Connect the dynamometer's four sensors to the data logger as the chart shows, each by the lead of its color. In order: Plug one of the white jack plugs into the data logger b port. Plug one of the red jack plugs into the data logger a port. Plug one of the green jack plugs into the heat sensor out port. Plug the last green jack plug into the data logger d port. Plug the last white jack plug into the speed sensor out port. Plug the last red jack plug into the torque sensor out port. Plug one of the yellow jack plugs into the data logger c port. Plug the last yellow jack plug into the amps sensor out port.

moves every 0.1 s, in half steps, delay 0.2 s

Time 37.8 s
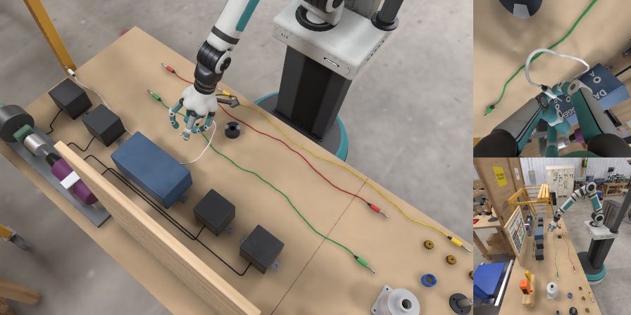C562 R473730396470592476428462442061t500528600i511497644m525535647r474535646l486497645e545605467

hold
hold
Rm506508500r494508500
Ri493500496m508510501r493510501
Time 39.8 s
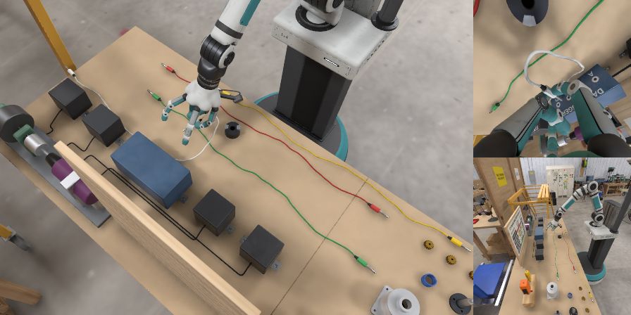C562 R474728397471593476428462442127t500528600i510497643m554575641r445576641l485496646e547604469

Rr495506496
Rm503505497r497504497
Rm503504497r497504498
hold
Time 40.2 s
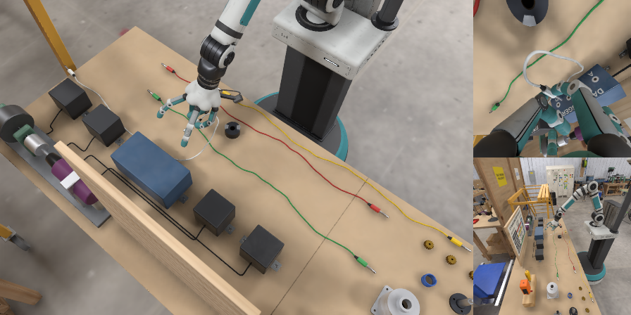C562 R474728397471593476428462442141t500528601i510497643m561584637r439584636l485496646e547604469

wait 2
Rt500499498m501501501r498502499
Rm502503498r498503498
Rt500500499m503503498r498503498
Rt500500501i493500496m503504497r498503498
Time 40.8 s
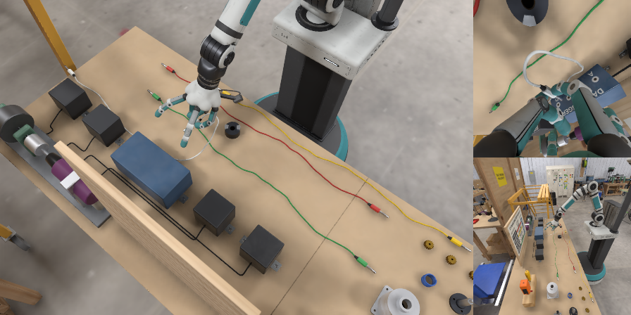C562 R474728397471593476428462442148t500528599i510497643m563587635r435589634l485496646e547604469

Rr498503498
Rm502503498r498503498l506500498
Rt500500498m502503498r498503498
Ri493501496m502503497
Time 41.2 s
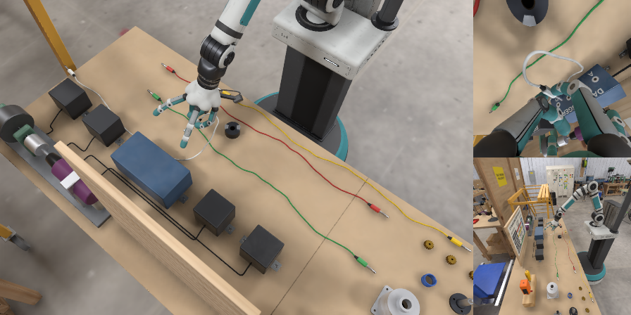C562 R474728397471593476428462442154t500527600i510496643m566591632r433593631l485496647e547604469

hold
hold
hold
R503514488500494500500
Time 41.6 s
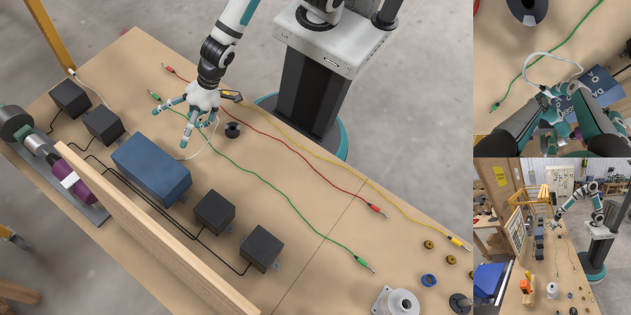C562 R474728397471593476428462442158t500528598i509497642m568593631r431595629l484495648e547604469

R502532471501486498500
R488538458501478498500
R476536455499474497500
R472530462499478497500
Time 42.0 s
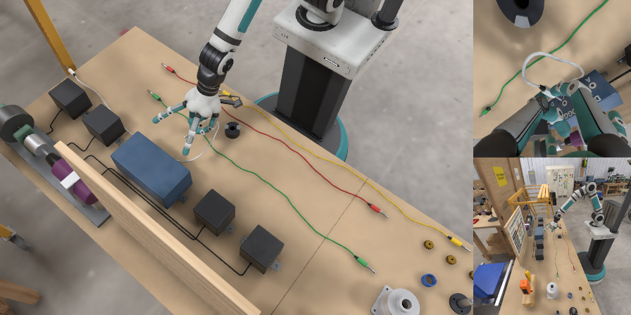C562 R474733393473593475432463437157t500528598i509497642m567593631r431595629l484495648e545606466

R477524472501482498500
R488512486
Rt500500502
Rt500500501m502502498r501499501
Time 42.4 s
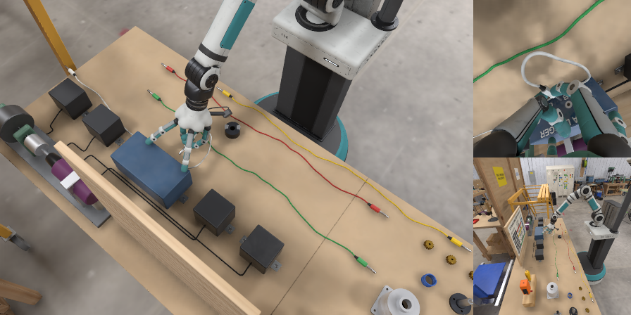C562 R469739385478593471442464427158t500528598i509497642m568594630r431596629l484495648e537612458

Rt500500499i493501496m503502498
R500500500m503502498r501498501
R494498491m502501499l506500498
R484498483m499499500r502497502
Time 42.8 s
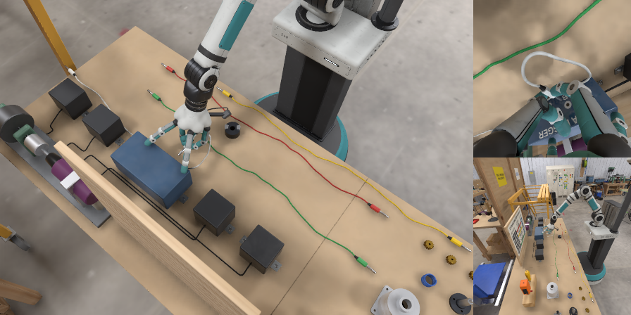C562 R469739385478593471442464427158t500528598i508497642m570596628r431596628l484495648e536613458

R482498480t500500501i494500496m499499500
R485500482
R489502487t500500501m500501499r499503497
R489504491t500500499i494500496r499503498
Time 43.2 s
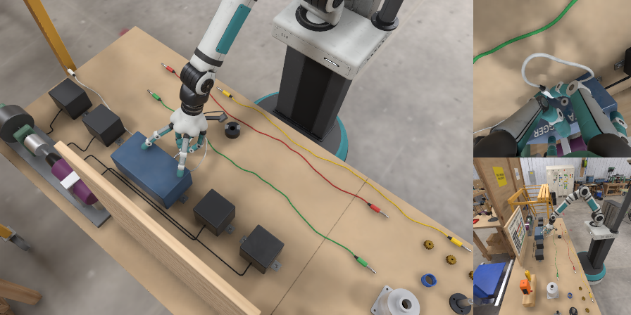C562 R466738381477593471442463427156t500527598i507497641m569593630r432592631l483494649e535615456

R490506494m501503498
R491506492m501504498r499503498
R492502490t500500501m500503498r498502498
R494500487i493502496m499500500r498500499
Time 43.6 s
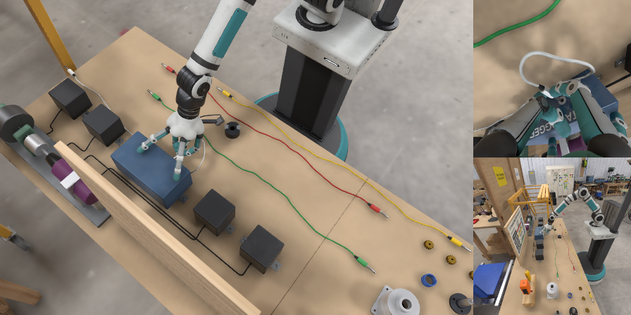C562 R464739379478593471442463427158t500528597i507496641m569596629r431596629l483493649e533616454

R494498487
R493496489
Rt500500499m500497502r503498503
Rm501496502l507501497
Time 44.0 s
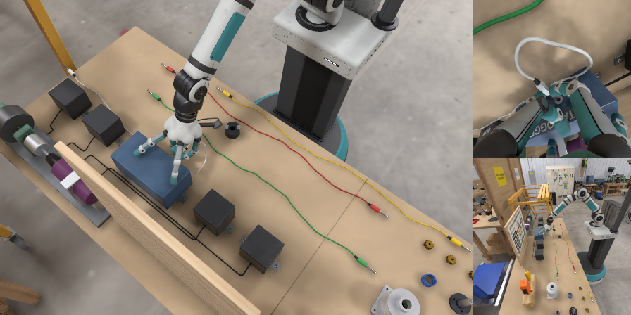C562 R462739376478593471442464427158t500528599i507496642m569597628r429596627l483493649e532618452

Ri497500498m501495502r504498502
R501500503m501495502
Rt500500501r503498502
R504502505t500500502m500499500r500499500
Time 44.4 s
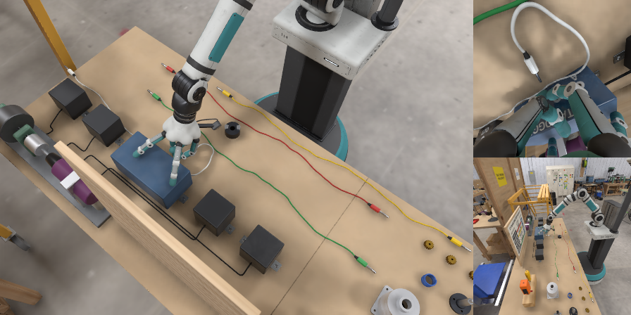C562 R462739375478593471442463427158t500528597i501497638m569593630r432595630l489495646e532619452

R515498518
R526494534
R531490545t500500498m500504498r497501498
R531486545m499505498r496501498
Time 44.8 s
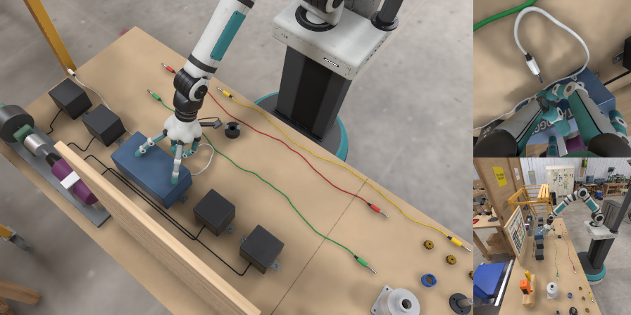C562 R463738377478593471442463427155t500528599i501497638m569591631r434593631l489494646e532618453

R527486540500500500500t500500499m500504498r497502498
R523488535t500500501
R514492520t500500502m501499500
R505494508r501500500
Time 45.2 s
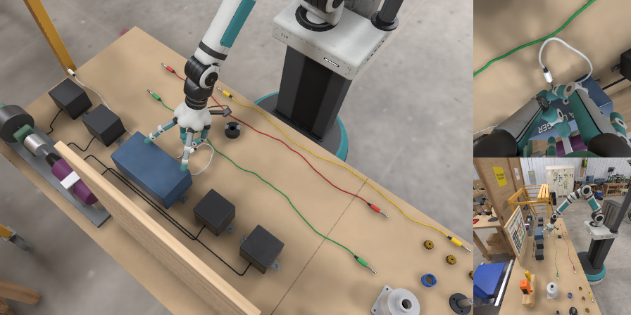C562 R470736385478593471442463427158t500528598i501497638m568596629r430594629l489494646e537612459

Rt500500498
Rt500500498
Ri505501504l496501500
Rt500500501i511499507
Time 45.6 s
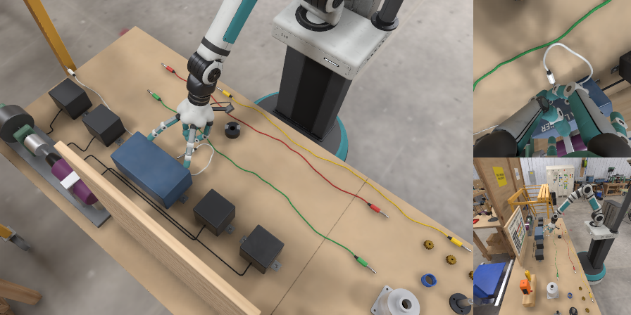C562 R471735387478593471442464427158t500528598i501497638m569595629r432594630l489494646e539610461

Rt500500502i511499507
Rt500500502i510498505
hold
Rt500500498
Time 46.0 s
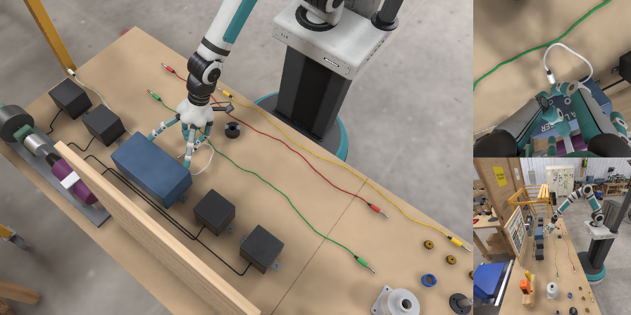C562 R471735387478593471442464427158t500528599i511496645m569595629r432594630l485495646e539610461

hold
Rt500500499
Rt500500501
hold
Rt500500502
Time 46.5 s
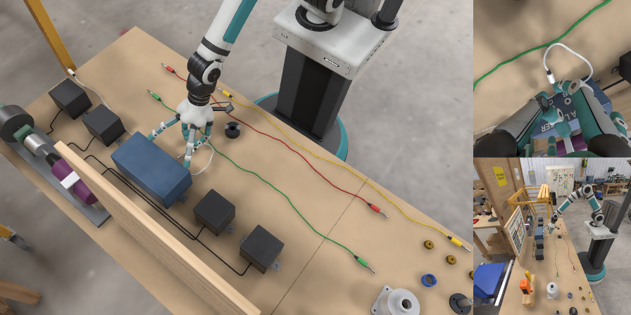C562 R471735387478593471442464427158t500528598i515495646m569595629r432594630l485495646e539610461

Rt500500501
Rt500500498
R501498503500502500500
R505494503500508500500t500500499
R510486506499514502500t500500501
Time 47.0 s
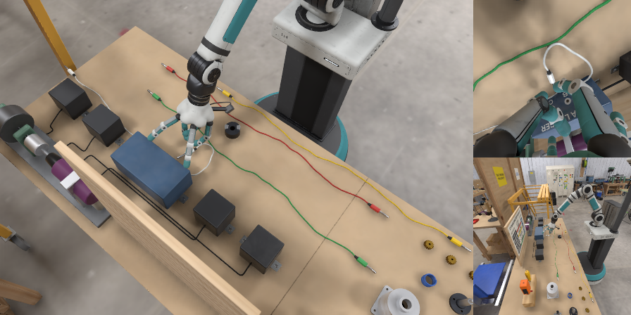C562 R471735387478593471442464427158t500528598i515495646m569595629r432594630l485495646e539610461

R518480509498522503500t500500502
R523474509498528503500t500500502
R523476509499530502500
R519476507499528502500t500500498
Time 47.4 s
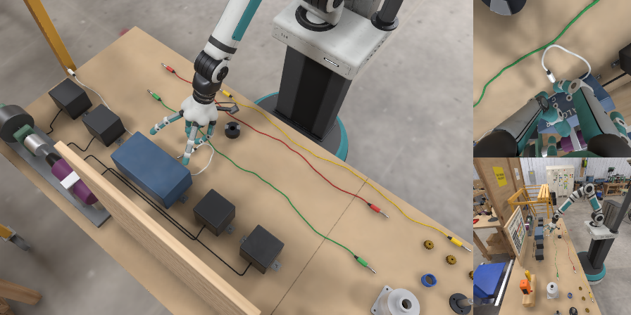C562 R474733388473593474434462435158t500528599i515495646m569595629r432594630l485495646e542609462

R515482507499524502500
R512486507500516500500t500500499
R506492506500508500500
Rt500500502
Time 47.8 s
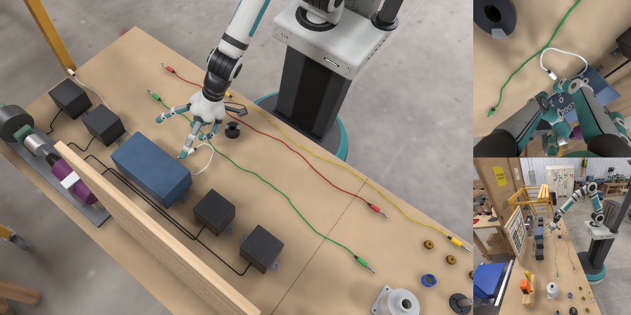C562 R477728389467592479423461449158t500528597i515495646m569595629r432594630l485495646e547606464

Rt500500502
hold
Rt500499498m499499500
Rm494492508
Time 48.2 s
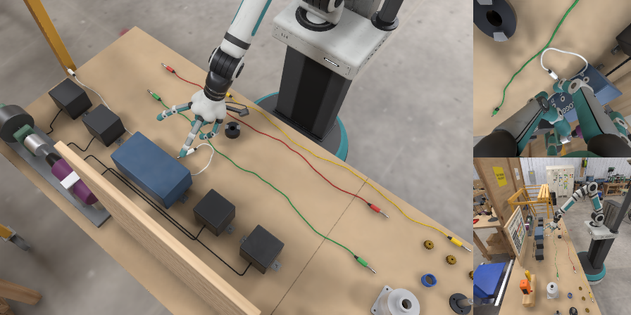C562 R478728390467592479422461451158t500528600i515495646m569595629r432594630l485495646e548605464

Rt500500499m493491508
Rm493491508
Rt500500501m493491507
Rt500500502m493490506
Rt500500501m493490506
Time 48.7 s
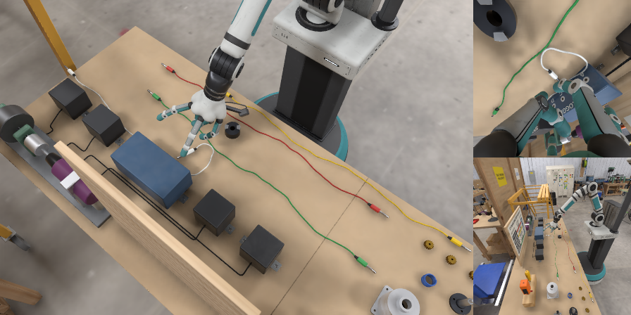C562 R478728390467592479422461451151t500528598i515495646m562586637r432594630l485495646e548605464

Rt500500498m493490505
Rt500500498m492490505
Rm492490504
Rt500500501m492489504
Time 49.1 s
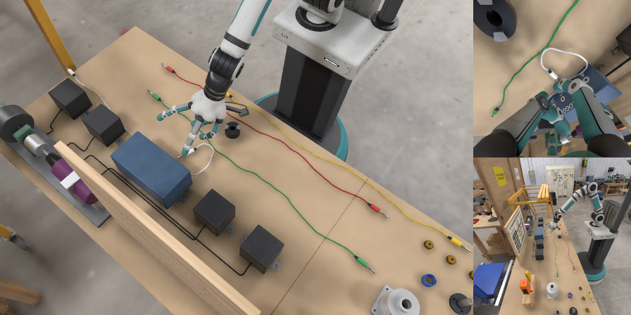C562 R478728390467592479422461451141t500528599i515495646m554574644r432594630l485495646e548605464

Rm493489503
Rt500500502m492489502
R499502502m492489502
R490514496500502500500m492489501
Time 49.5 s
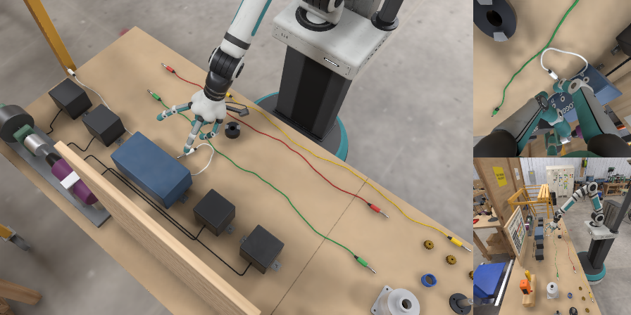C562 R478728390467592479422461451129t500528598i515495646m544560650r432594630l485495646e548605464

R482530491m492489501
R473542486500502500500m493491500
R472546485m495493499
R475544487499504502500
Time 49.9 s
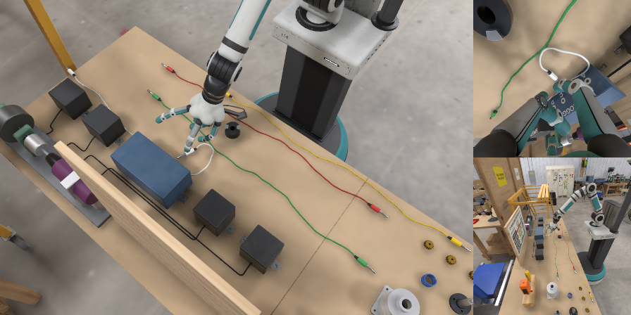C562 R476731388467592480422461451120t500528599i515495646m535548651r432594630l485495646e545607461

R482538491m497496499
R490532494m497496498
R494526499
R497522501498500499500m498497498
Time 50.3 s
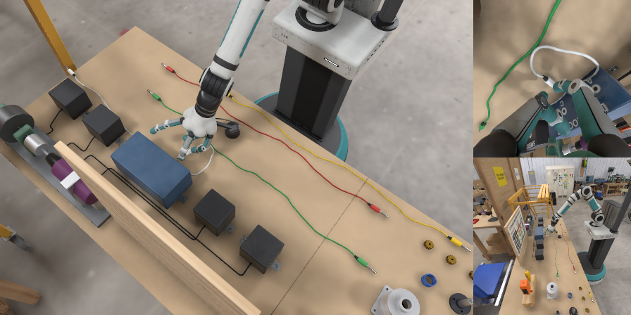C562 R471741385466592481421461453114t500528600i515495646m530541650r432594630l485495646e539613455

R499520502m498497498
R499514502m498497498
Ri501499501l499499501
Ri502497502l498497502
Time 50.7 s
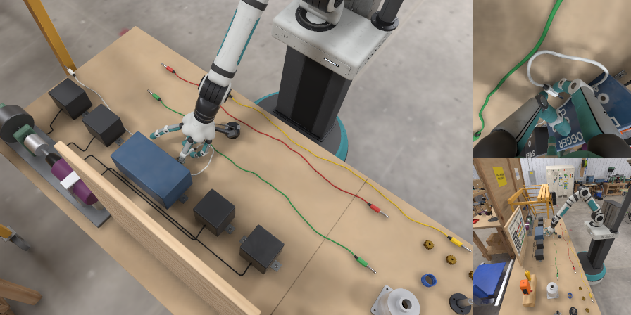C562 R470746384466592480421461453110t500528600i515496646m527537648r432594630l485496646e536616452

Ri502496503l497495503
Ri494499499l506499499
Ri489503493l511502493
Ri490503493l511502493
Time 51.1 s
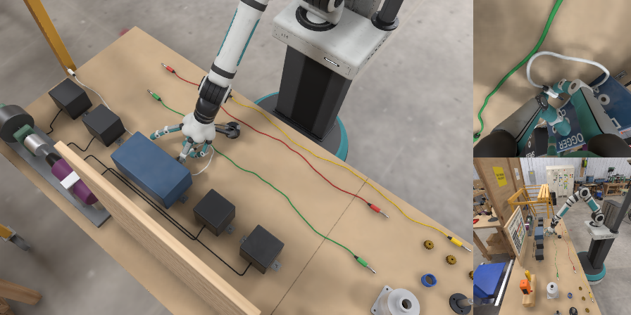C562 R470746384466592480421461453108t500528600i514496646m525535646r432594630l486496646e536616452

Ri492501495l508500495
Ri493499497l507499497
hold
hold
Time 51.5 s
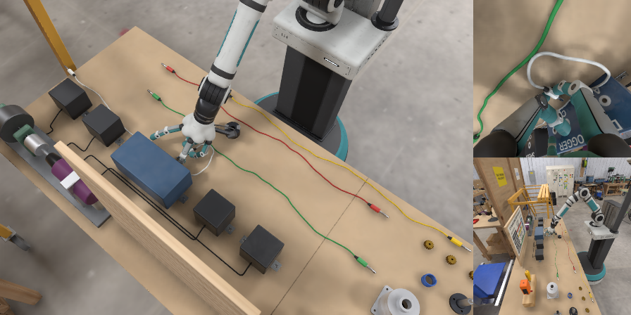C562 R470747384466592480421461453108t500528600i512498644m525535646r432594630l488498644e536616452

Rl506499497
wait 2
R502482504
R506460506
R516446512i492501496l507500496
R529444522i491502495l508501496
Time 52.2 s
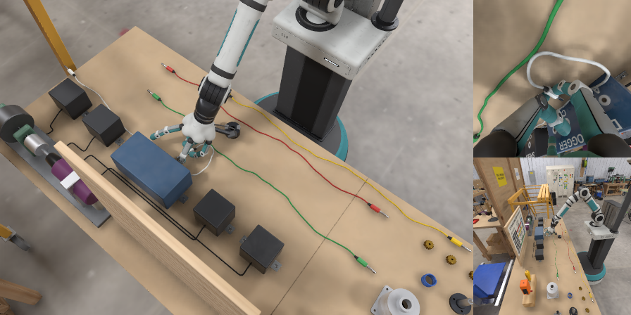C562 R470746384466592480421461453108t500528600i512497645m525535646r432594630l487497644e537616452

R540444527l509501495
R543446529
R538456526
R528468519
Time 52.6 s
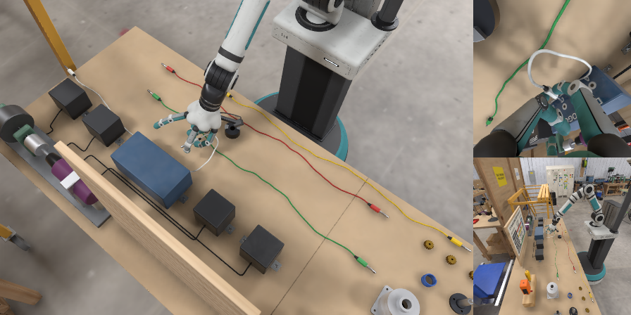C562 R475734388466592480421461453108t500528600i512497645m525535646r432594630l487497644e544609460

R514482511
hold
hold
hold
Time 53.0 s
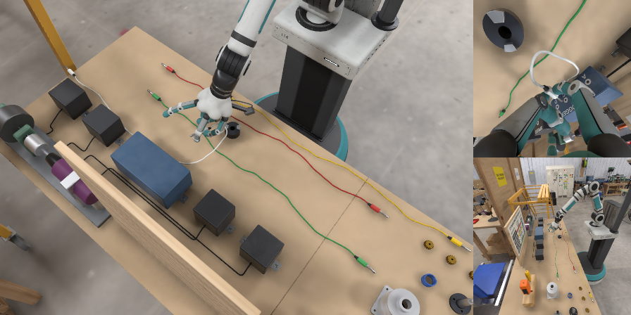C562 R482727392466592480421461453108t500528600i512497645m525535646r432594630l488497644e550604466

Rm506508500
Rm507510501
Rm507510501
Rm507510500
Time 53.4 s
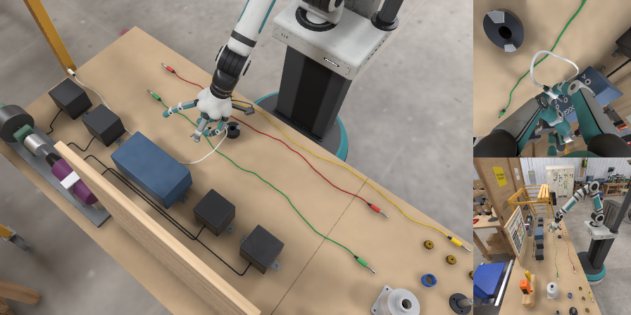C562 R482728392466592480421461453110t500528600i512497645m526536646r432594630l488497644e550604466

Rm508510500
Rm508510499
Rm508510499
Rm507511498
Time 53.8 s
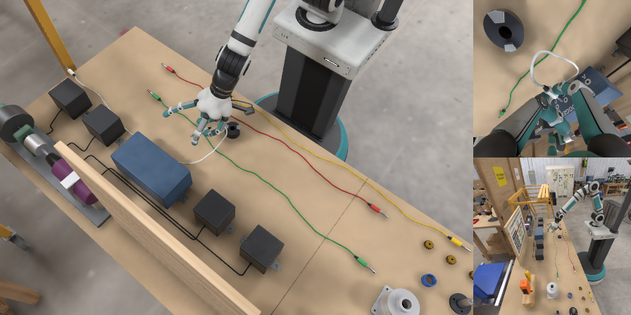C562 R482728392466592480421461453122t500528600i512497645m537551647r432594630l488497644e550604466

Rm507511498
Rm507510497
Rm508510497
hold
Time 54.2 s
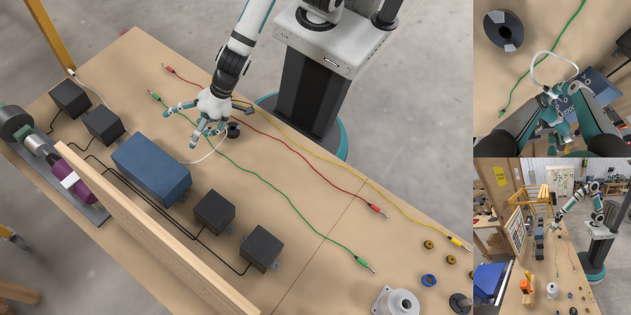C562 R482728392466592480421461453131t500528600i512497645m545562646r432594630l488497644e550604466

hold
hold
hold
hold
hold
